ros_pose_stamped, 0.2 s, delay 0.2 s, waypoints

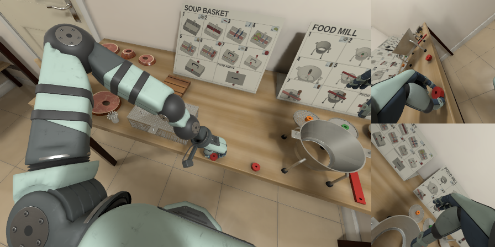R 501 -287 258, 0 0 -100, 100 0 0, 81, tips 13 -10 103, 18 89 104, 3 89 105, -11 90 102. L 349 -4 14, 0 0 -100, -33 94 0, 11, tips 13 -22 105, 13 -56 105, 5 -37 58, -9 -34 52. Base. Head 19 56. Camera 121 22 539, 52 18 -83, 33 -95 0
right_pose: {position: {x: 0.5013, y: -0.2873, z: 0.2575}, orientation: {x: -0.707, y: -0.707, z: 0.001, w: 0.001}}
right_gripper: {position: 0.0806}
right_thumb: {thumb_x: 0.0126, thumb_y: -0.0103, thumb_z: 0.1033}
right_index: {index_x: 0.0177, index_y: 0.0890, index_z: 0.1043}
right_middle: {middle_x: 0.0033, middle_y: 0.0895, middle_z: 0.1053}
right_ring: {ring_x: -0.0105, ring_y: 0.0899, ring_z: 0.1022}
left_pose: {position: {x: 0.3491, y: -0.0036, z: 0.0141}, orientation: {x: 0.168, y: -0.986, z: 0.001, w: 0.002}}
left_gripper: {position: 0.0113}
left_thumb: {thumb_x: 0.0126, thumb_y: -0.0222, thumb_z: 0.1045}
left_index: {index_x: 0.0134, index_y: -0.0558, index_z: 0.1053}
left_middle: {middle_x: 0.0055, middle_y: -0.0365, middle_z: 0.0578}
left_ring: {ring_x: -0.0087, ring_y: -0.0341, ring_z: 0.0521}
base: {forward: 0.0000, left: 0.0000, turn_left: 0.000}
head: {pan: 0.332, tilt: 0.985}

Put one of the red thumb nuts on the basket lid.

right_pose: {position: {x: 0.5013, y: -0.2865, z: 0.2577}, orientation: {x: -0.707, y: -0.707, z: 0.001, w: 0.000}}
right_thumb: {thumb_x: 0.0125, thumb_y: -0.0102, thumb_z: 0.1033}
left_pose: {position: {x: 0.3489, y: -0.0036, z: 0.0219}, orientation: {x: 0.172, y: -0.985, z: 0.001, w: 0.002}}
left_gripper: {position: 0.0000}
left_thumb: {thumb_x: 0.0137, thumb_y: -0.0340, thumb_z: 0.1017}
left_index: {index_x: 0.0147, index_y: -0.0443, index_z: 0.1022}
left_middle: {middle_x: 0.0055, middle_y: -0.0366, middle_z: 0.0538}
left_ring: {ring_x: -0.0087, ring_y: -0.0341, ring_z: 0.0492}
base: {forward: 0.0001, left: -0.0004, turn_left: 0.000}
head: {pan: 0.347, tilt: 0.984}
